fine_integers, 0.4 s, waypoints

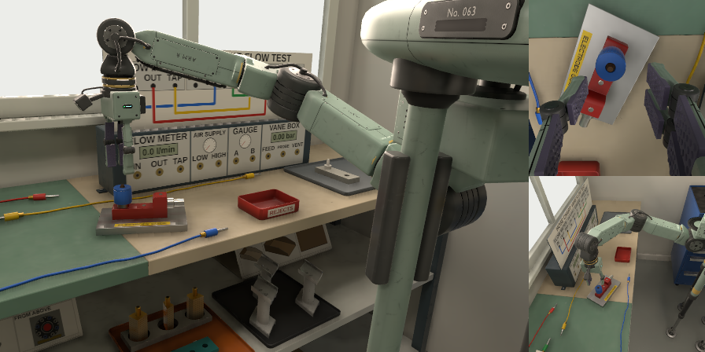R 558 510 137, 0 0 -100, 92 39 0, 55. Base. Camera -348 444 392, 92 -24 -30, -24 -97 5
55768,51027,13690,-17388,-26155,-5,5462,0,0,0

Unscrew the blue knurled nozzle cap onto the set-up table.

54869,51172,7772,-17388,-26144,4,4991,-15,-9,0
